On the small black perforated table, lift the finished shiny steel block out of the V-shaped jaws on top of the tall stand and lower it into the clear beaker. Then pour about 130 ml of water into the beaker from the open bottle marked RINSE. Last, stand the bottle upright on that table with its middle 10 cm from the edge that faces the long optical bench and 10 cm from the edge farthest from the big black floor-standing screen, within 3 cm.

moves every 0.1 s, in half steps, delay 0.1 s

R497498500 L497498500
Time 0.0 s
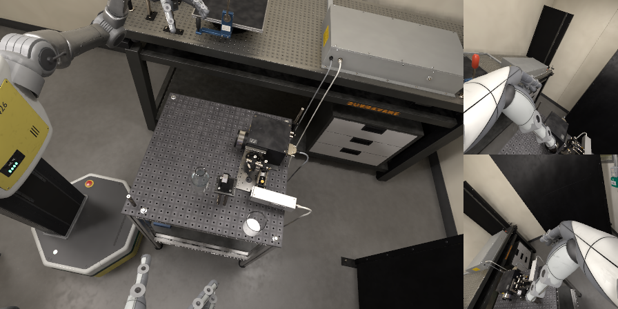C560 R492622258530542586593510463104t509490633i525612635m507613635r489613631e399667201 L481627438559549436423512438104t509510633i525388635m506387635r489387631e395680484

Li499500500m500502500
Li497500500m499521498r500511501
Li494500500m499547484r499545493
Li493500500m500558458r499563468
Lm501542454r500554443
Li497500500m501518467r501525449
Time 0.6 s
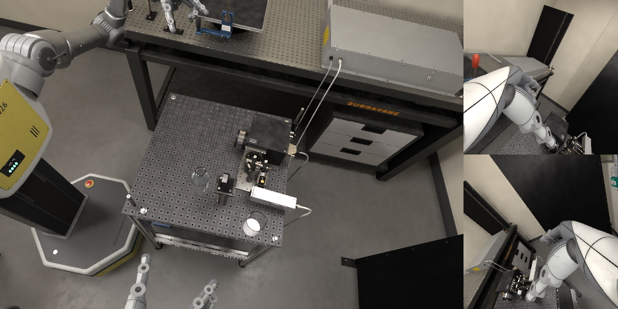C560 R492621259530542586593510463104t509490633i525612635m507613635r489613631e399667201 L481627439559549436423512438078t509510633i518388634m505445606r488444612e395680484

Lr501505473
Lm500501493r501499492
Lt500498501i500503501m500500495
R501506501t501504501i500497501m500496500r500496500 L500502489t501494501i500507501
R507520507t500504501i500498501m500499500r500495500 L506510476501504501500t501491501i500510501
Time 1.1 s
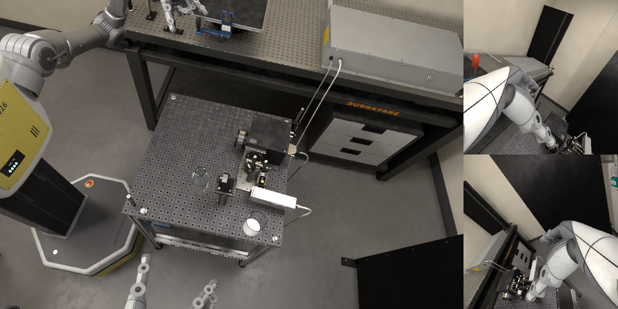C560 R492622259530542586593510463104t509490633i525612635m507613635r489613631e399667201 L481627438559549436423512438072t509509633i516389635m506453581r489456572e395680484

R517538516497500500500t500517503i500491502m500495500 L513522457504508501500t502490500i500510500
R528554523493500502500t500501500i500499500m500498500r500499500 L521532440504512501500t501493500i500510500
R535566527490502502500t500503500 L529538426506516503500i500510500
R540574530490502502500t499512500i500498500m500496500 L533542418507518504500t501498499i500511500e538500486
R545578531487502502500t500496499i500506498m500499500 L536542413509522505500t501494500i500511500e549500483
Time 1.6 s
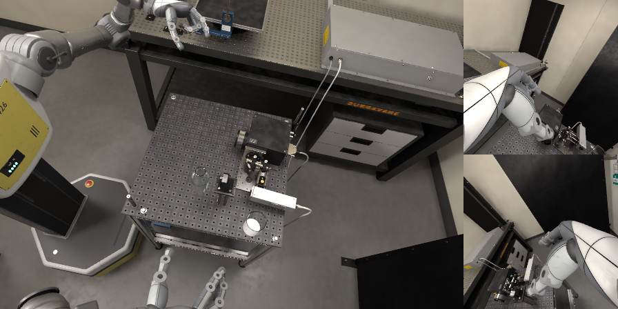C560 R499635264530546583592509462091t510499635i525604637m506608635r489609631e402672205 L486635424552553433417513446052t511498634i516407636m506453580r489456572e399680483

R545578531487502502500t499499499i500506498m500498500 L537542411510526507500t502491500i500511500e555498480
R545578531487502502500t498489498i501508497m500502500 L539542413510526507500t502490500i500505500e557494477
R545578528484502502500 L539540413510528507500t502490500i500505500e561496473
R545580528483502503500 L539540413510528507500t502490500e568496466
R546580530484502502500 L540538411510530507500t500501500i500501500e571500460
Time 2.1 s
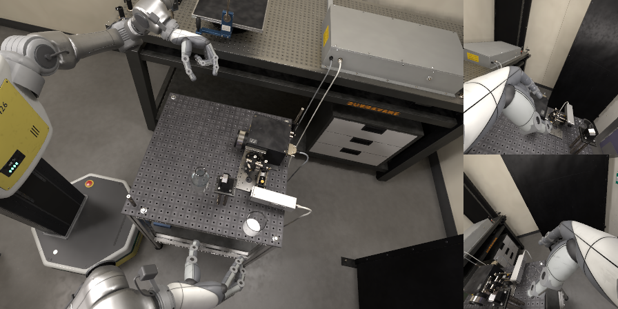C560 R512657272529558577592506461094t510495634i525603637m506608635r489609631e407680212 L496648400531562428406511469033t513485634i517419636m506453580r489456572e413679478

R546578530484502502500 L540538411511530505500t500494499i501511498m500500499r500500498e571500454
R546578530484502502500 L541540410511528505500t500501500i500501500m500499500r500501500e572504444
R545578531484502502500 L540540408510528507500t500497500e573508437
R545578531484502502500i500505498 L539540410510526507500t500497500i499499500m500500501r500500501e570508434
R543578533487502502500 L539542410509524505500t501485498i501513497m500500498r500499498e566508430
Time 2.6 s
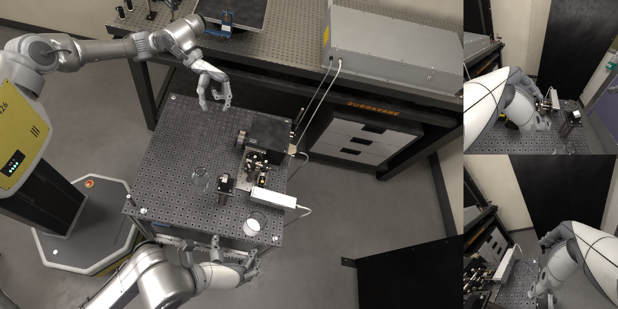C560 R525679280528569567591503460095t509494634i525603637m506608635r489609631e414685222 L507659377508571430400506495029t513482634i517421636m506453580r489457571e431679465

R542578534487502502500 L537542408509524505500t500499500i499499500m501500500r500499500e562508426
R541580536487504502500 L536544410509522505500t500501501m500500501e556508426
R541580538490504502500 L533546410509518503500t499505501e549510425
R535574539494502500500 L527546416504512501500i500497500
R529562536496502499500 L522544424503508500500
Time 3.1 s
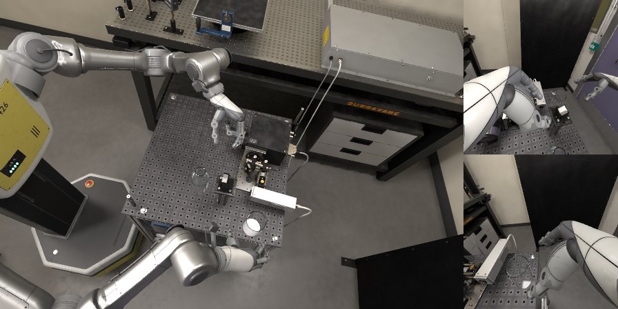C560 R537701290527576559591501458095t509494634i525603637m506608635r489609631e421690235 L516672354490576436401500515025t514478634i516421635m507453581r489456571e446681447

R519548529 L512538440
R512534522 L503528459
R505518513 L498516479
R502504504 L497506492
R499498501500500500500
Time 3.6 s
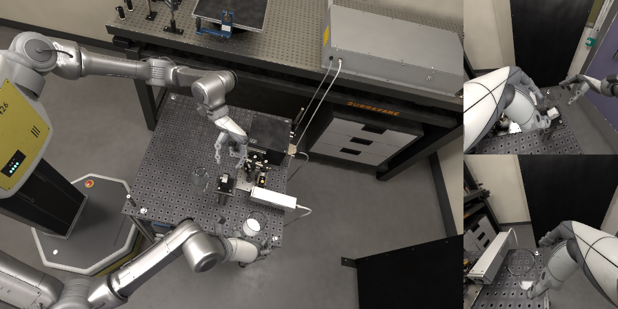C560 R541711296527577558591500458095t509494634i525603637m506608635r489609631e423694244 L519680342489577437402500518025t514478634i516420635m506453581r489456571e450684437

R499498499
hold
hold
R496496499
R494494497 L496496499
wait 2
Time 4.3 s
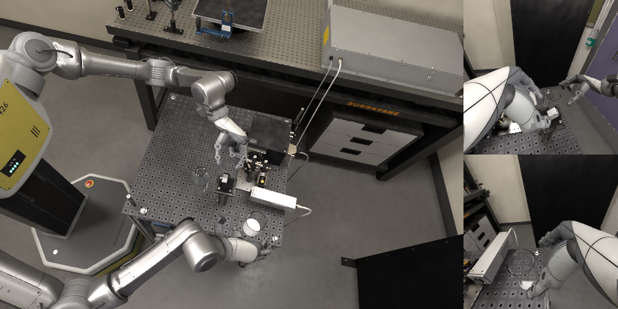C560 R541711296527577558591500458095t509494634i525603637m506608635r489609631e423694244 L519680342489577437402500517025t514478634i516420635m506453581r489456571e450684437

R499500501
R503512511 L496504493
R509528522 L495512487
R517544535 L494522480
R520552543 L494526478
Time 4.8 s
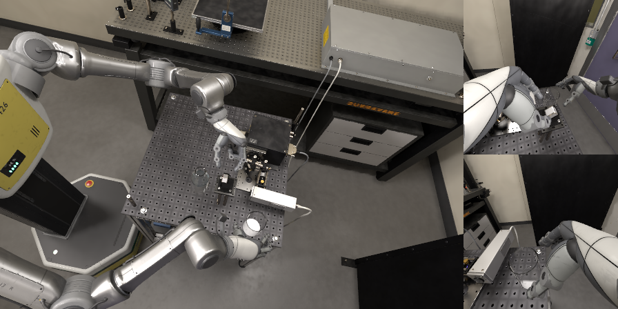C560 R543715299527577558591500458095t509494634i525603637m506608635r489609631e424695246 L518682341489577437402500517025t514478634i516420635m506453581r489456571e450685437

R517550541 L494524478e498520479
R512540531 L494518480
R509530522 L495514485
R505520518 L495512487
R500510508
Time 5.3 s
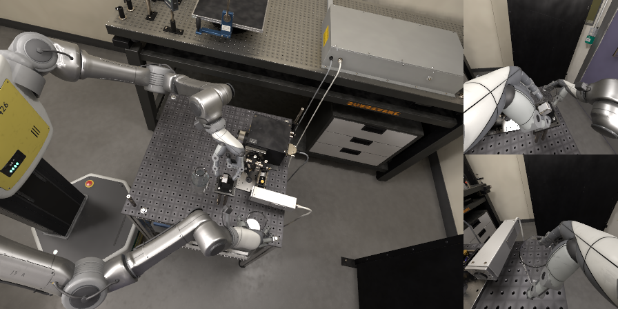C560 R547727308527577558591500458095t509494634i525603637m506608635r489609631e427698257 L517688336489577437402500517025t514478634i516420635m506453581r489456571e449689433

L497502497
Ri500504498
Ri500504498
Rt500502500i500508498m500498500r500498500 Lt501498500i500501500
Rt501506500i501504498m500495500r500495500 Lt501494500i500504500
Rt501509500i501500498m500492500r500492500
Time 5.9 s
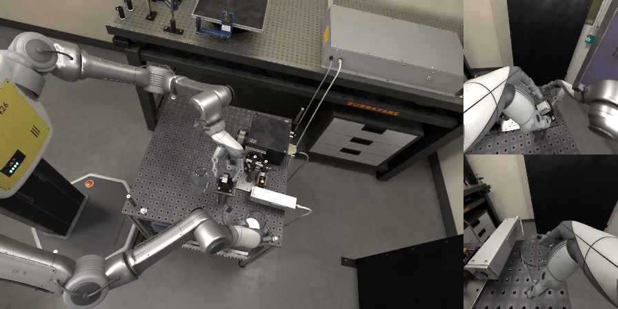C560 R547728308527577558591500458095t510495634i524607637m506607635r489608631e427698259 L517689335489577437402500517024t514477634i516421635m506453581r489456571e449689433

Rt502510500i500493499m500490500r500490500 Lt501495500i500504500
Rt502510500i500491499m500489500r500489500 Lt501496500i500504500
Rt502510500i500490500m500489500r500489500 Lt501496500i500504500
Rt502511500i500490500m500489500r500489500 Lt501496500i500504500
Rt501504500i500489500m500499500r500495500 Lt501496500i500504500
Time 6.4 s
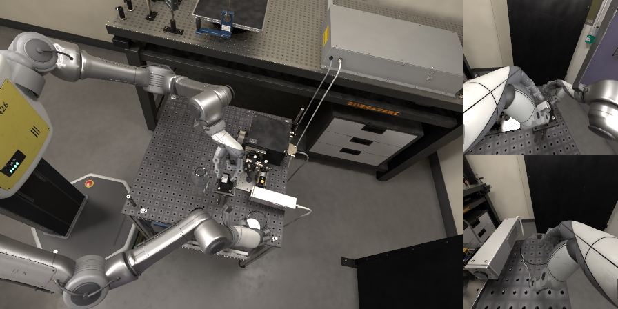C560 R547728308527577558591500458068t512510634i525595635m506592635r489591631e427698259 L517689335489577437402500517013t515469634i517427635m506453581r489456571e449689433

Rt500505500i500498500m500498500r500498500 Li500504500
Rt501519498i499493500m500494499r500498500 Lt501496500i500504500
Rt502533495i499487499m500490498r500496500 Lt501496500i500504500
Rt503536493i499483499m500488498r500495499 Lt501496500i500504500
R497496500t503537492i499480497m500485497r500494499 L497496497t500500499i499501500
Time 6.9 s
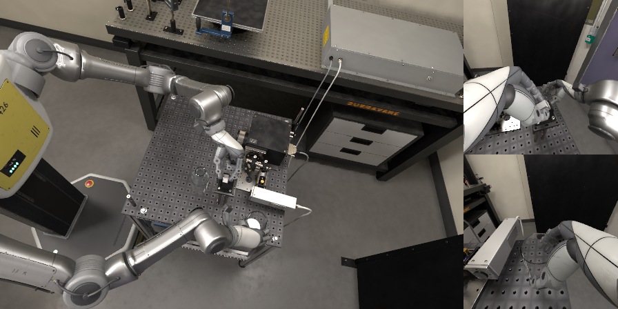C560 R547728308527577558591500458062t512513634i525590635m506592635r489589631e427698259 L517689335489577437402500517006t516465634i517432636m506453581r489456571e449689433

R497482500t503537491m500484497 L497492500t501488496i501512496m500500498r500500499
R494466497t503537491 L497486500t503475490i504525490m500500496r500500497
R479450494494500500500t503537492e504486476 L497478503t504466485i507533484
R459442491489498500500t503536492i498482498m500485498 L494474503499500501500t503467485m500500497r500500497
R439446489479494502500t502535493i498483498m500486498 L487474505496498502500t503467485m500500497r500500497
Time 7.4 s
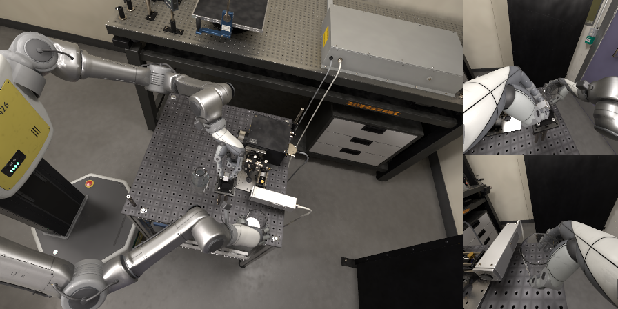C560 R545720308527578556591499458061t512513634i525589635m507591635r489588631e427697256 L517686336489577437402500517003t516463634i517434635m507453577r489456569e450688433

R428456489470494502500t502533494i499485499m500487498r500495500 L478476506493498502500t503468485m500500497r500500497
R425464492468494502500t502530494i499486498m500488498 L468482511492498503500t503468486m500500497r500500497
R426470496466492504500t502529495i499486499r500496500 L462490514489496503500t503468486i506532485m500500497r500499497
R432476499465492505500t501528495i499487499e502480472 L457496514487496505500t503468486m500500497r500499497e471530516
R434480503465492505500t501529495e506478479 L455498513485496505500t503468486m500500497r500499497
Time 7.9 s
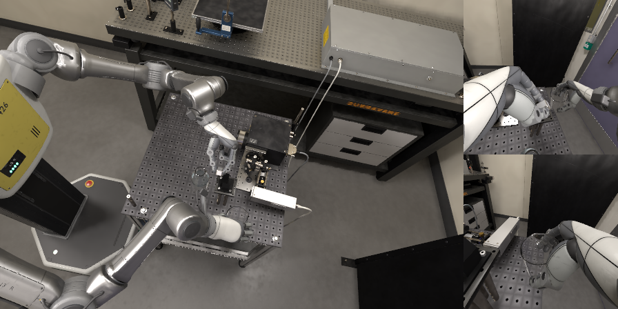C560 R526711305524591534593490464062t512513634i525589635m507591635r489588631e423696246 L510682338489571430401499514003t516462634i517434635m507453573r489455564e447689437

R436480503465492502500t502530495i499486499e508480486 L455500510483496506500t503468485m500500497r500499497
R438480507465492502500t502530494e511480494 L455502510483494506500t503468485m500500497
R437480512465492505500t502531494i498485498e516480501 L456504508485494505500t503468485m500499498r500499499
R437480517465494505500t502532494m500487498r500495499e520478508 L456506508485496505500t503468485m500499498
R438478522465494505500t502533494i498484498 L455510507485496505500t503468485
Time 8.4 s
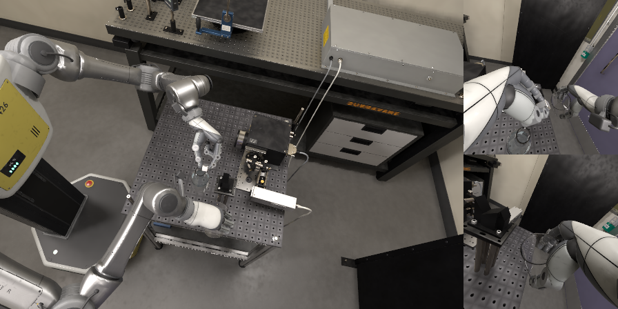C560 R510707306520598505595482474061t512513634i525589636m507591635r488588631e424692242 L499682341490560420401497510003t517462633i518434635m507452568r489454560e437699442

R437478526465494505500t502534493i499484498 L455510504485496505500t503468485
R437474531465492505500t502533493 L458510501487496505500t503468486
R439472538466492504500t502533494 L463510498490498505500t503468486
R449472540470494502500t502533494r501495500 L473510494492498503500t503468485
R457474542476496502500t501532494i498485498e541456536 L480508492t503468485
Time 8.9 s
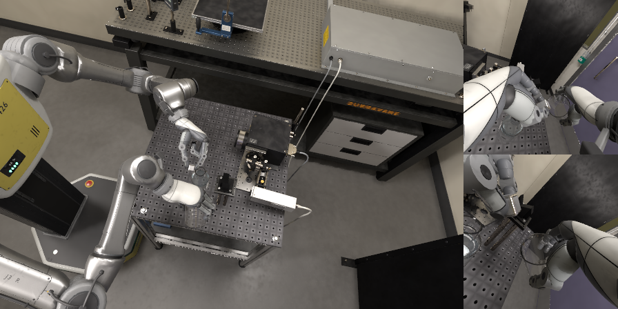C560 R494701313519595477596478486061t512513634i525589636m507591635r488588631e430687248 L489685341491550414400493507004t517462634i518434635m507452567r489454560e426707445

R464476541480496503500t501532494e563382510 L486506492496500502500t503468485
R471478531486498503500t501531494i498486498e561360503 L490504490t503468486
R478480520490500502500t501531494e543386510 L494504489499500501500t503468486
R486488512t501531494m500488498e521438509 Lt503468486
Rt501531495 Lt503468485
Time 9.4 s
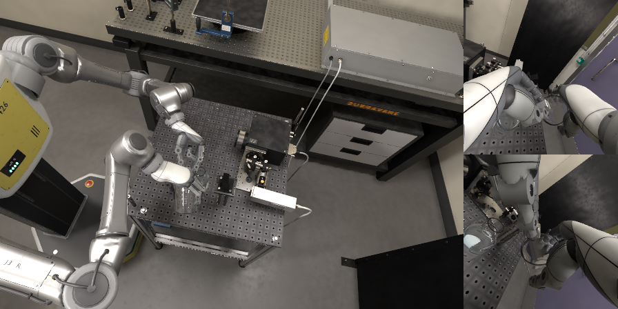C560 R487696321519591464597476491061t512512634i525589635m507591635r489588631e443663253 L487687339491547412401492506004t516462634i518434635m507452567r489454560e423710444

R499498499500500503500t501530495 Lt503468485
Rt501530495 Lt503468485
Rt501531494i499486499 Lt503468486
Rt501532494 L496498496t503468486
Rt501533494 L497504486t503468486
